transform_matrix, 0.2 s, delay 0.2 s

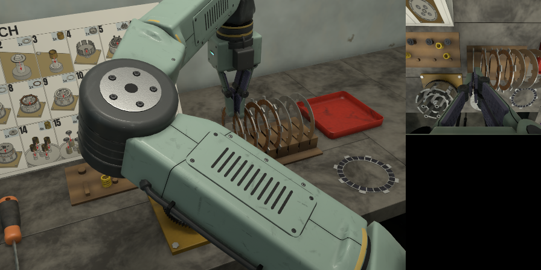R 732 -108 127, 0 -1 -100, -16 -99 1, 1. Base. Camera 167 286 538, 71 -41 -57, -51 -86 -3
matrix: 0.987 -0.160 0.003 0.732 -0.160 -0.987 -0.007 -0.108 0.004 0.006 -1.000 0.127; gripper: 0.001
base: 0.000 0.000 0.000

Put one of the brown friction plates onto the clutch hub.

matrix: 0.987 -0.160 0.001 0.733 -0.160 -0.987 -0.015 -0.107 0.004 0.014 -1.000 0.166; gripper: 0.000
